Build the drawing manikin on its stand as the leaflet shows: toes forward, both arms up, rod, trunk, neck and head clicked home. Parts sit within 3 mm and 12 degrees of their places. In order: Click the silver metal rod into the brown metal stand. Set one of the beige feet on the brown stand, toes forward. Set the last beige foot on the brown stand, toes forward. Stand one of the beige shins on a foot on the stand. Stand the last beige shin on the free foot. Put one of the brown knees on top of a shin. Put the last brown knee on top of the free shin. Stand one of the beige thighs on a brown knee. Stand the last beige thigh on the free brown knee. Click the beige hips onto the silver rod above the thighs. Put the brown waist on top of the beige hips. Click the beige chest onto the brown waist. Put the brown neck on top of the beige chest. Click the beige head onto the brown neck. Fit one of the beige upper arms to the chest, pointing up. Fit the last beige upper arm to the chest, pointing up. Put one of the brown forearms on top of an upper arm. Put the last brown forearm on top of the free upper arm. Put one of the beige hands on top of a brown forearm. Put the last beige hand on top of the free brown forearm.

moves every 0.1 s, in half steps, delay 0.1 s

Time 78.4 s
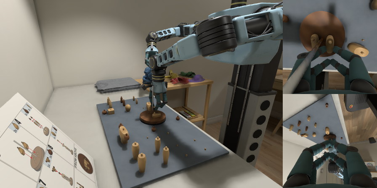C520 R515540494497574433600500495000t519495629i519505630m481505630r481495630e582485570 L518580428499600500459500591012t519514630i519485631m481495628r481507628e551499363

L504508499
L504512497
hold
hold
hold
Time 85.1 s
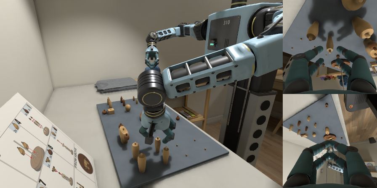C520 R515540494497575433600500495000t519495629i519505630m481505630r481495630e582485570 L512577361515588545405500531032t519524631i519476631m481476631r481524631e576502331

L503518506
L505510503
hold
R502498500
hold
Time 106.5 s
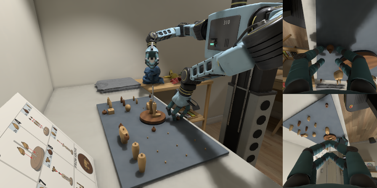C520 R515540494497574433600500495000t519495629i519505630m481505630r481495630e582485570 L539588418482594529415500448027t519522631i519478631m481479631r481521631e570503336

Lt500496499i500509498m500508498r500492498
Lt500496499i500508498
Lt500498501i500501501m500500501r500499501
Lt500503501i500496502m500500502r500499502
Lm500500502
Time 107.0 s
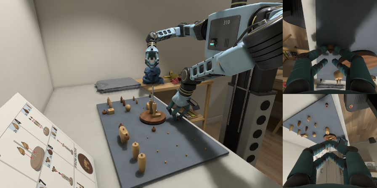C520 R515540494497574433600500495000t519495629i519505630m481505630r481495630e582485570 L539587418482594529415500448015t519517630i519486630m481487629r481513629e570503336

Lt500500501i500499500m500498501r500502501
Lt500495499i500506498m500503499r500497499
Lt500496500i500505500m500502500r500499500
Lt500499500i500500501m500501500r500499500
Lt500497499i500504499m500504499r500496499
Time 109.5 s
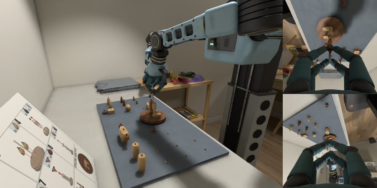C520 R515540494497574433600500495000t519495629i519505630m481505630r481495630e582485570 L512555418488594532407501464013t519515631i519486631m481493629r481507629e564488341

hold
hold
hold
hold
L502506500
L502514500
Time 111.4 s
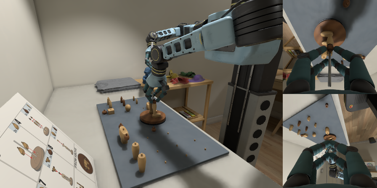C520 R515540494497574433600500495000t519495629i519505630m481505630r481495630e582485570 L511565418488594532407500464017t519517631i519484631m481492629r481508629e563492341

Lt500503500i500496500m500490502r500511502
Lm500492502
Lm500495501r500505501
hold
hold
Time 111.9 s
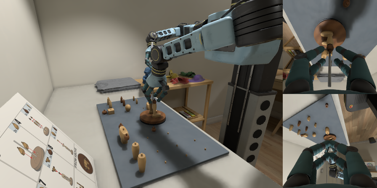C520 R515540494497574433600500495000t519495629i519505630m481505630r481495630e582485570 L511565418488594532407500464027t519522631i519479631m481480631r481520631e563492341

L511492482m500499500
L517486460504500501500
L522478433511500504500i500499500
L522480412516502507500
L509500407520502508500e578506438
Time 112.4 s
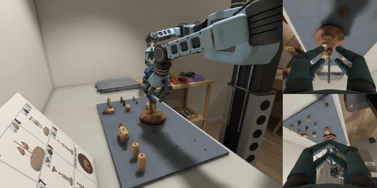C520 R515540494497574433600500495000t519495629i519505630m481505630r481495630e582485570 L514562411486592535407500464027t519522631i519479631m481479631r481521631e568492336

L493530412520502508500
L482560428522500506500
L481580441520500508500
L483586454520500508500
L489580461516500507500
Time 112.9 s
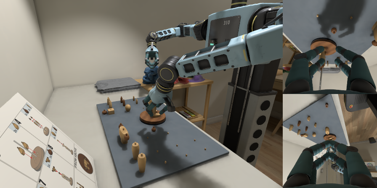C520 R515540494497574433600500495000t519495629i519505630m481505630r481495630e582485570 L511572395482585549406500465027t519522631i519478631m481479631r481521631e580497327

L495554474511500506500
L500528488
hold
hold
hold
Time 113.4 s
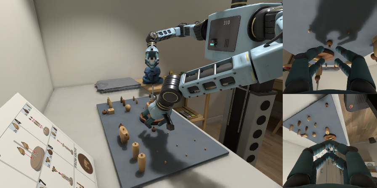C520 R515540494497575433600500495000t519495629i519505630m481505630r481495630e582485570 L510581391479581555406500465027t519522631i519478631m481479631r481521631e582504327

hold
hold
L502498502
hold
L500498502
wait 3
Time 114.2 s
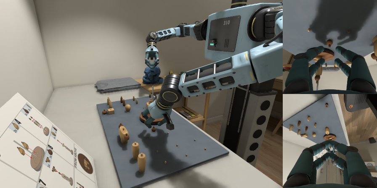C520 R515540494497574433600500495000t519495629i519505630m481505630r481495630e582485570 L510580392479581555406500465027t519522631i519478631m481479631r481521631e582503327

L501514506
L498528513
L499534514
L498530513
L500520508
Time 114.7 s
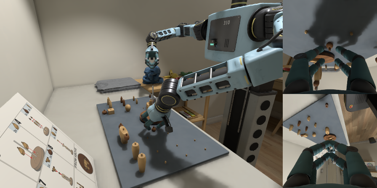C520 R515540494497575433600500495000t519495629i519505630m481505630r481495630e582485570 L509585394480581555406500465027t519522631i519478631m481479631r481521631e581505329

hold
hold
hold
Lt500495500i500505500m500504500r500496500
hold
Lt500495500m500504500r500496500
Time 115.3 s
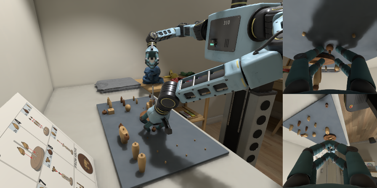C520 R515540494497574433600500495000t519495629i519505630m481505630r481495630e582485570 L509587394479581555406500465026t519521631i519479631m481479631r481520631e580507330

Lt500495500i500505500m500504500r500496500
Lt500495500i500505500m500504500r500496500
Li500505500m500504500r500496500
Lt500498499i500505498m500503499r500497499
Lt500496497i500509496m500506497r500494497
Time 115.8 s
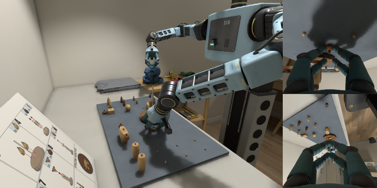C520 R515540494497574433600500495000t519495629i519505630m481505630r481495630e582485570 L509586394479581555406500465015t519514632i519483632m481486631r481514631e580507330

L502498500r500495498
L502486500t500494499i500508498m500504499
L502468500t500496500i500505499m500500501r500500501
L501442504
L500418512i500506498
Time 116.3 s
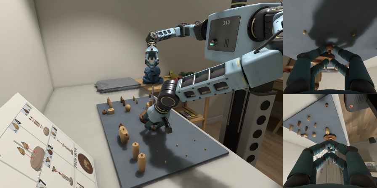C520 R515540494497574433600500495000t519495629i519505630m481505630r481495630e582485570 L509585394479581555406500465014t519514631i519484631m481491629r481509629e580506329

L498400523
L496390535
L496388545502500500500t500496498i500507497m500501499r500499499e488456500
L496390556t500495498i500508497m500502499r500498499e477454508
L495394560i500509497m500503499
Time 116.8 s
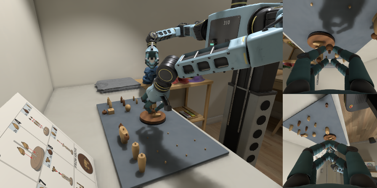C520 R515540494497574433600500495000t519495629i519505630m481505630r481495630e582485570 L508564400479581555406499465013t519514631i519484631m481490630r481510630e580497327

L494396564t500494498r500497499
L493402571t500495498r500499499
L493410581t500497499i500506499m500498501r500502501
L491434593i500506498
L489462604
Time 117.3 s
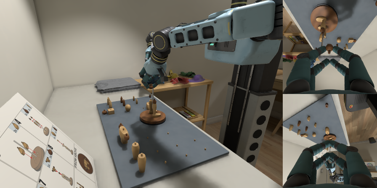C520 R515540494497575433600500495000t519495629i519505630m481505630r481495630e582485570 L507543414479581555406500465013t519513631i519484631m481492629r481508629e573489331

L494508599
L499546580
L509580535
L517594493t500496499i500507498r500499500e500534500
L522592463i500508497m500501499r500498499
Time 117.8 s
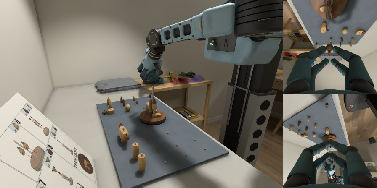C520 R515540494497574433600500495000t519495629i519505630m481505630r481495630e582485570 L505545433480581555406500465013t519514631i519484631m481490630r481510630e563489342

L521576459t500495498i500509497m500502499
L513548473t500496499i500506498m500499500r500501500
L508524486
Lt500497499
hold
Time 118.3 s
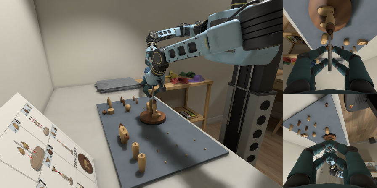C520 R515540494497575433600500495000t519495629i519505630m481505630r481495630e582486570 L508559427479581555406500465013t519514631i519484631m481491629r481509629e566494339

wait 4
L502498498
hold
hold
hold
L502504498502500498500
L502510498
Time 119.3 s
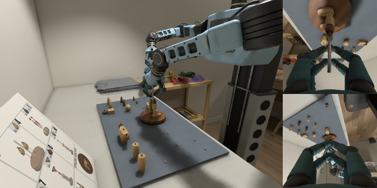C520 R515540494497574433600500495000t519495629i519505630m481505630r481495630e582486570 L508560426479581555406500465013t519514631i519484631m481490629r481510629e566494338

L502514500
L504518499500500498500
L504518499
L504516499
hold
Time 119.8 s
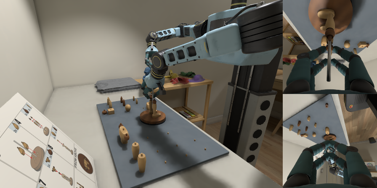C520 R515540494497574433600500495000t519495629i519505630m481505630r481495630e582486570 L508563426481581555406502465013t519514631i519484631m481490629r481510629e565496339

hold
L502500498
hold
hold
hold
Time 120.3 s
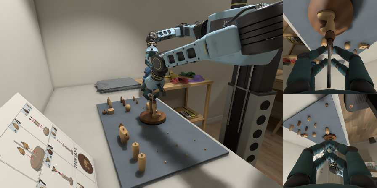C520 R515540494497574433600500495000t519495629i519505630m481505630r481495630e582486570 L508564426481581555406502465013t519514631i519484631m481490629r481510629e565496339

Lt500498499i500503499
Lt500501500i500501500
Lt500502500i500498500m500498500r500502500
Lt500504500i500496500m500495500r500505500
Lt500507500i500493500m500492501r500508501
Li500495500m500492501r500508501
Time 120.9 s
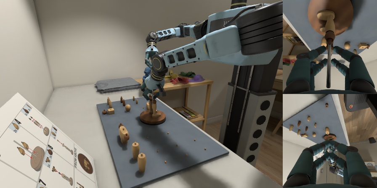C520 R515540494497574433600500495000t519495629i519505630m481505630r481495630e582486570 L508564426481581555406502465018t519516631i519482631m481488629r481512629e565496339

Lt500503500i500498500m500493501r500507501
hold
Lm500497501
hold
hold
L502470500
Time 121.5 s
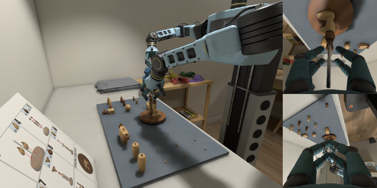C520 R515540494497574433600500495000t519495629i519505630m481505630r481495630e582486570 L508564426481581555406502465027t519522631i519478631m481479631r481521631e565496339

L502440500498500498500
L502404500496500499500
L502384500493500497500
L500370498491500498500
L496374489491500498500e499440504
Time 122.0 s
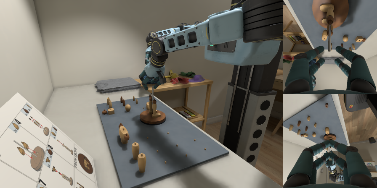C520 R515540494497574433600500495000t519495629i519505630m481505630r481495630e582486570 L508548426481583553407502464027t519522631i519478631m481478631r481521631e566490338

L478402461491500498500e502454502
L461440432491502498500e506474497
L448488408491502496500
L444524397491500496500
L443546395491500498500
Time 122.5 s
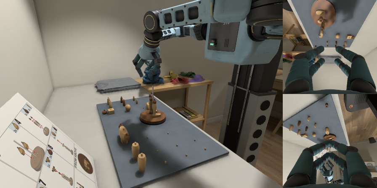C520 R515540494497574433600500495000t519495629i519505630m481505630r481495630e582485570 L501533415483586547406501465027t519522631i519478631m481478631r481521631e567482337

L445554392491500498500
L453560391491500498500
L461562389490498500500
L476566386490498500500
L491570386490498500500
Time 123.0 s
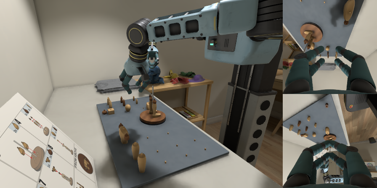C520 R515540494497574433600500495000t519495629i519505630m481505630r481495630e582485570 L490545392486589542406501465027t519522631i519478631m481478631r481521631e567488337

L503572385489500498500
L509574388489500498500
L513572388489500498500
L514572390489500498500
L514568393491500498500
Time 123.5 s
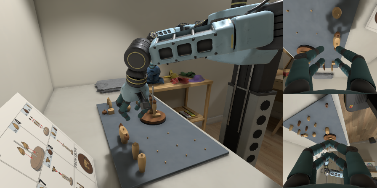C520 R515540494497574433600500495000t519495629i519505630m481505630r481495630e582485570 L490561368487592536406501465027t519522631i519478631m481478631r481521631e571494334

L513562406491500498500
L510542437
L506520468
hold
hold
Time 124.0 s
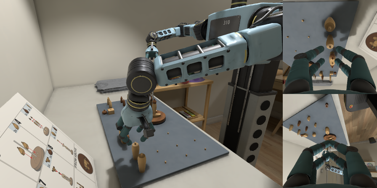C520 R515540494497575433600500495000t519495629i519505630m481505630r481495630e582485570 L492571353489594533406501465027t519522631i519478631m481478631r481521631e572498333

hold
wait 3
L500498502
hold
hold
hold
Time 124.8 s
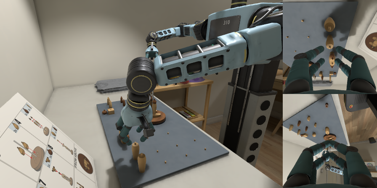C520 R515540494497575433600500495000t519495629i519505630m481505630r481495630e582485570 L492571353488594532406500465027t519522631i519478631m481478631r481521631e572498333

L501512504t500505500i500495500m500495500r500506501
L500524508
L498534511r500505500
L498534511
L500530510
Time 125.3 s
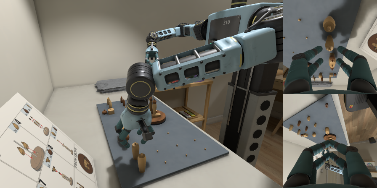C520 R515540494497575433600500495000t519495629i519505630m481505630r481495630e582485570 L491575354489594532406501465037t519526631i519474631m481474631r481526631e571500334

L500522508
L501514504
L502506502
hold
hold
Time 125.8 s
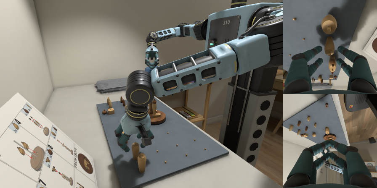C520 R515540494497575433600500495000t519495629i519505630m481505630r481495630e582485570 L491579356488594532406500465037t519527631i519473631m481474631r481527631e570502336

hold
Lt500489500i500506500m500510500r500489500
hold
Lt500494500i500506500m500505500r500495500
Lt500497500i500506500m500504500r500496500
Li500502500m500501500r500499500
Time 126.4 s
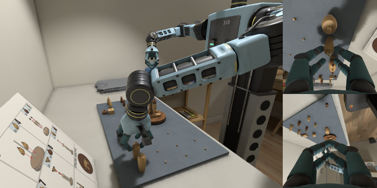C520 R515540494497574433600500495000t519495629i519505630m481505630r481495630e582485570 L491579356488594532406500465023t519518631i519479631m481481631r481518631e570502336

Lt500495498i500506498m500506498r500494498
Li500505498r500496498
Li500506498m500505499r500496499
Lt500496499
hold
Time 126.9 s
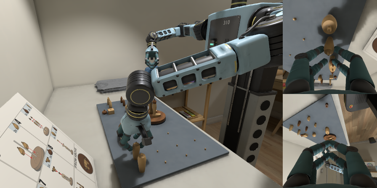C520 R515540494497575433600500495000t519495629i519505630m481505630r481495630e582485570 L491579356488594532406500465020t519516631i519480631m481487630r481513629e570502336

Lr500499500
hold
hold
L502486500
L503470504
L510448521e513466483
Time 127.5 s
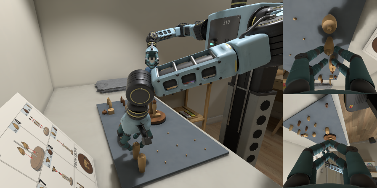C520 R515540494497575433600500495000t519495629i519505630m481505630r481495630e582485570 L491578356488594532406500465020t519516631i519480631m481488630r481512630e570502336

L518434539
L526426562
L531424578500500500500
L533424589
L534426593
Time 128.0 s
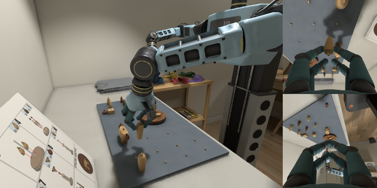C520 R515540494497574433600500495000t519495629i519505630m481505630r481495630e582486570 L495564366487594532406499465020t519516631i519480631m481488630r481512630e574494331

L536430595
L537434597
L537442601
L538450605
L541460608
